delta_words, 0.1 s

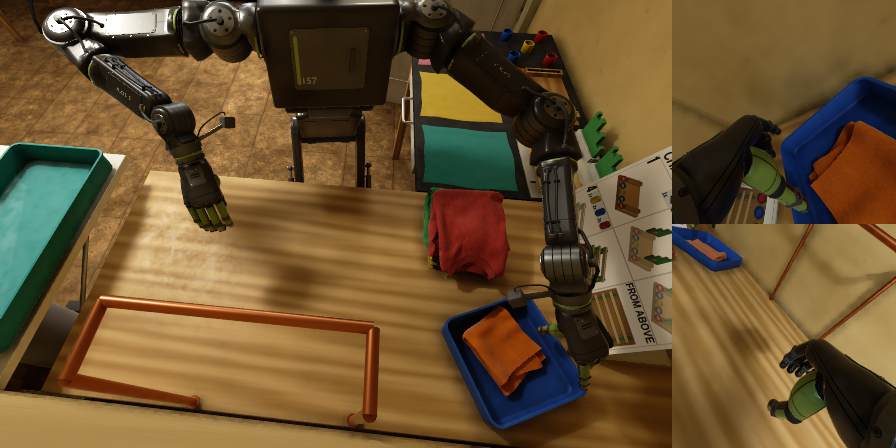R -259 659 428, 11 99 -5, 33 -8 -94, 50, tips 15 14 124, 21 79 125, 4 80 125, -13 80 121, -27 82 110. L 461 721 122, 19 97 -13, -29 18 94, 72, tips 15 12 123, 15 -106 124, 6 -44 75, -10 -40 66, -21 -39 60. Base. Camera 812, 0 86 52, 100 0 0

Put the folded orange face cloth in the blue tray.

R right 0t500500500i500500500r500500500l500500500 L left 2 away 2 tipaway 1 ccw 1 tipleft 1 close 5t500494501i500509502m501501500r500500501l500500500 B500500500
